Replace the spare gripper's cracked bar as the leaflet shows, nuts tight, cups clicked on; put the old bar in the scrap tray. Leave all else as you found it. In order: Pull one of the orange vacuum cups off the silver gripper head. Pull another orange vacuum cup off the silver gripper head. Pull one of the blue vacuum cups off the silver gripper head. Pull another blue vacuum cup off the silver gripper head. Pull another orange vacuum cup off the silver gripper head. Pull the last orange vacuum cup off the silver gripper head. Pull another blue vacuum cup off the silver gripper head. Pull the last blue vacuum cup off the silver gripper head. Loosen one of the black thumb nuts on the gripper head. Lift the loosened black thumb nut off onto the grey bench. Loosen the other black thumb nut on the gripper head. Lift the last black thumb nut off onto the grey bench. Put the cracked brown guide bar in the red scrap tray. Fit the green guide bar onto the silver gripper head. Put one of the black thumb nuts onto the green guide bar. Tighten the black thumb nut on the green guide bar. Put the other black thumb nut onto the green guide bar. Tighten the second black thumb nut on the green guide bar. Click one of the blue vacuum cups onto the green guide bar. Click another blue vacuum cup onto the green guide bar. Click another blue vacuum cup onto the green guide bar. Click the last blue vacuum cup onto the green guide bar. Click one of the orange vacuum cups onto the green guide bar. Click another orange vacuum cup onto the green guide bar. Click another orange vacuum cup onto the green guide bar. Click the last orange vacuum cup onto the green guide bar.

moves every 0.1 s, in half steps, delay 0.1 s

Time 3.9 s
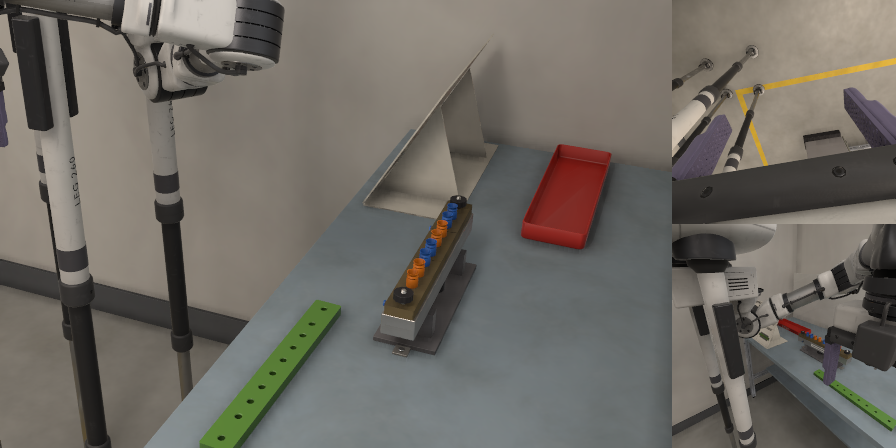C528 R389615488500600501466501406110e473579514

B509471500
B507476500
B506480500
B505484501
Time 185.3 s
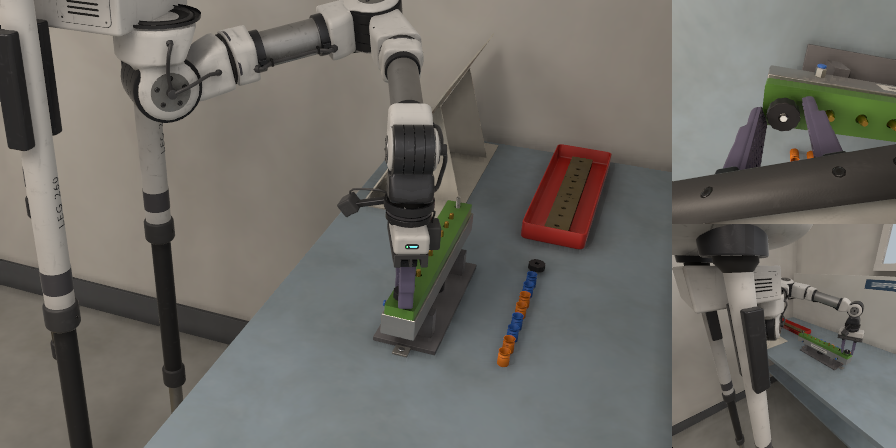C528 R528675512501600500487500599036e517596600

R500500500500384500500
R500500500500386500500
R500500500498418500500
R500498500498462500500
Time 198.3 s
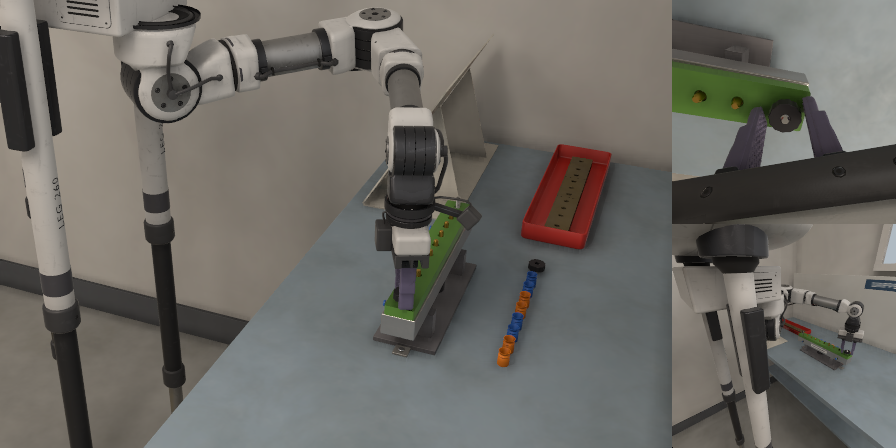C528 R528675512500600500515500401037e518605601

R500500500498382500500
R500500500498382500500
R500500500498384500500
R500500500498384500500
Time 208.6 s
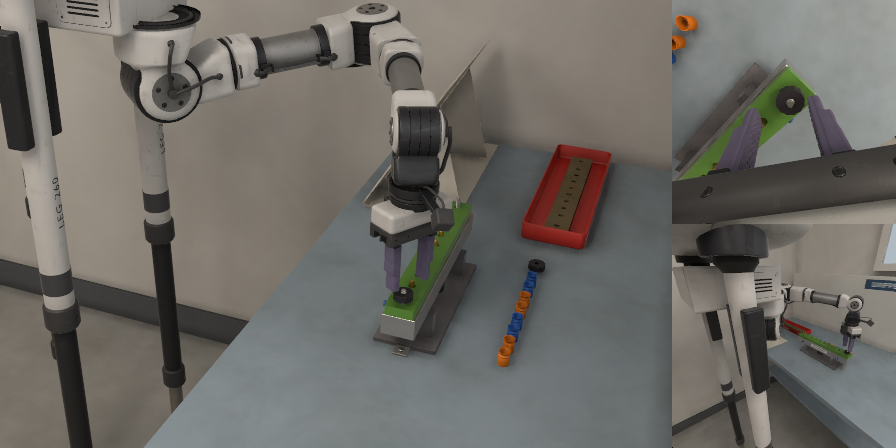C528 R530668514500600500423500436046e517603603

R546494548498386500500
R546500548500384500500
R544500548500384500500
R544500548500384500500
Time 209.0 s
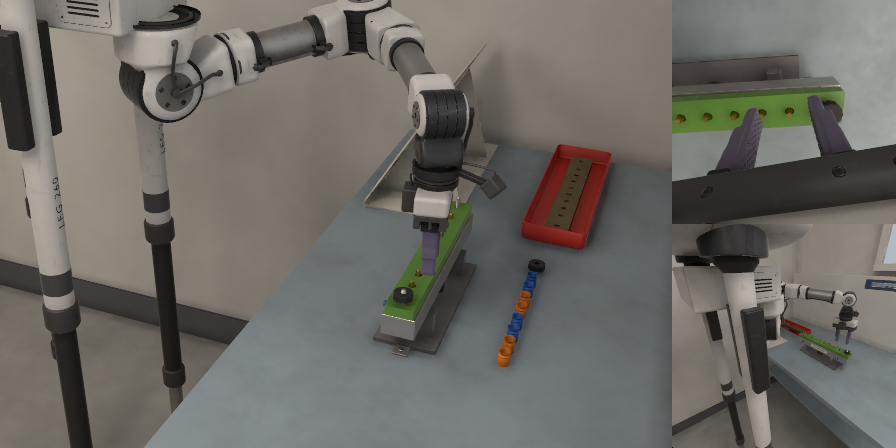C528 R539666523500600499490499401046e513600610

R544500548498384500500
R545500550498384500500
R544500548498384500500
R546500548500384500500
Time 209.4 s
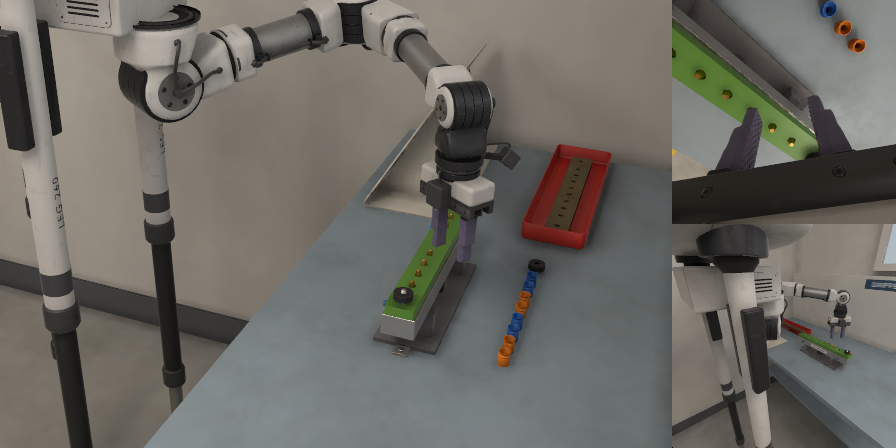C528 R548666532500600499565499424046e510597614

R546500548500384500500
R546500548500384500500
R544500548498384500500
R544500548498384500500
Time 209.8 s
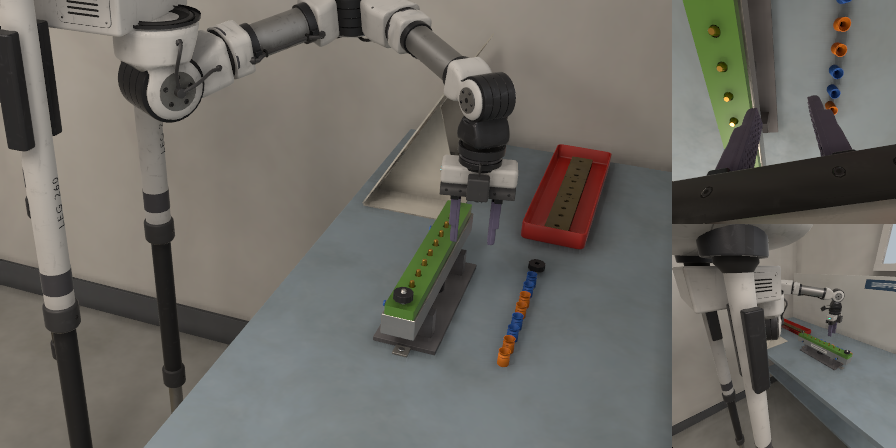C528 R557666542500600500600500494046e508595617

R544500548500384500500
R544500548500386500500
R544500546500386498500
R546500548500384498500
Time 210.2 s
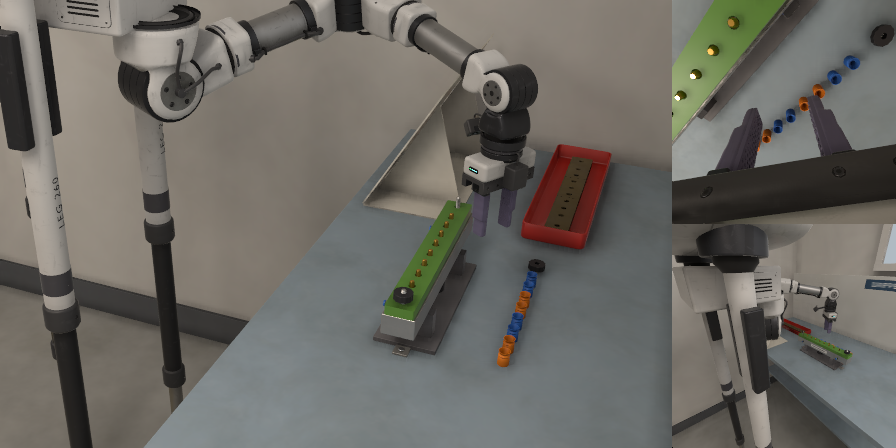C528 R566666551499600500574501567046e507593618

R546500548500384500500
R546500548500384500500
R544500548500384498500
R544504546500384498500
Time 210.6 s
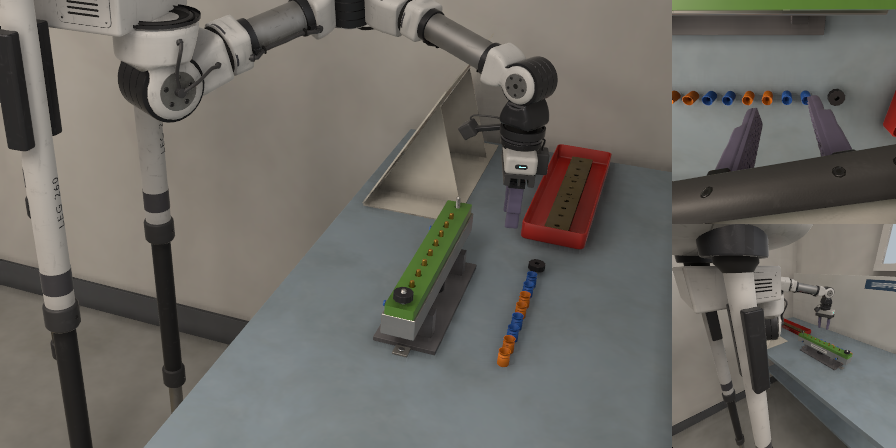C528 R575667561499600500504500600046e507591617

R544510546500384498500
R542520545500384500500
R542530545500392500500
R539550541500416498500
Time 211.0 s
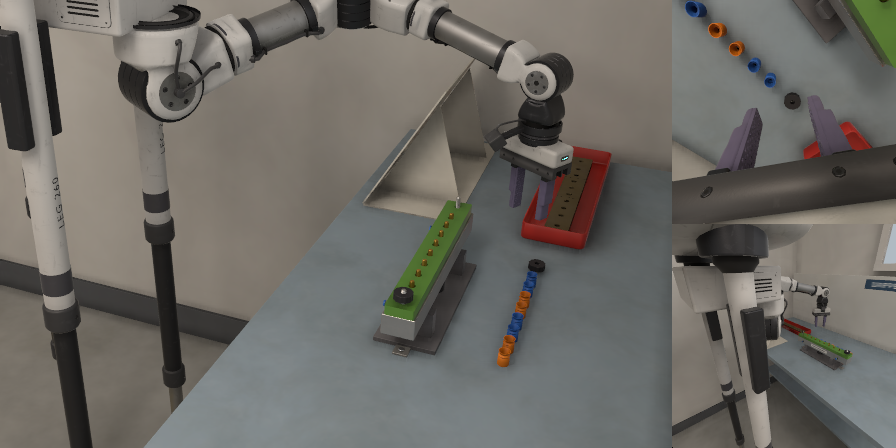C528 R584669570500600500430500572046e508591615

R536570538500444498500
R526588529500472500500
R518590517500490500500
R507582507
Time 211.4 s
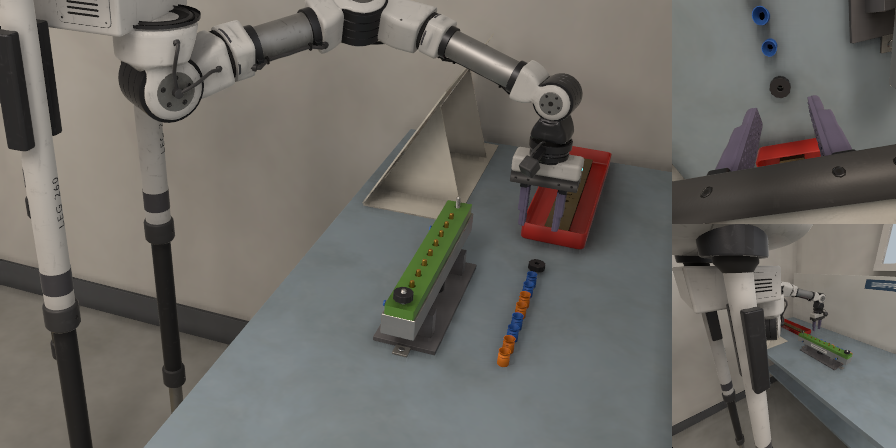C528 R591681577500600500406500535046e512599613

R503562504
R500534500
hold
hold
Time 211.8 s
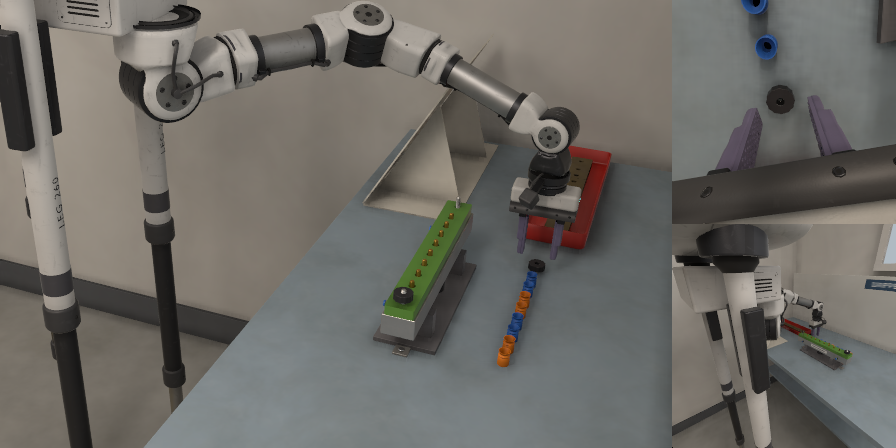C528 R592694578500600500406500535046e514606611

hold
R502514500
R504528497
R504536497
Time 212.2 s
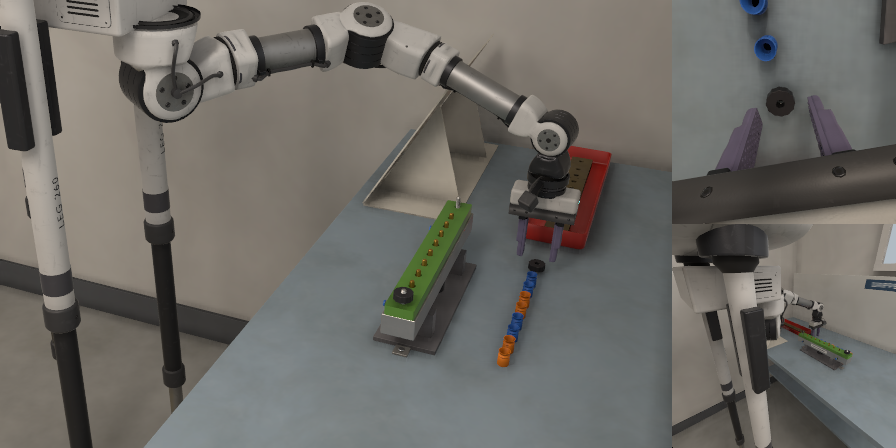C528 R592696578500600500406500535046e514607611

R502530498
R500518500
R500508500
hold
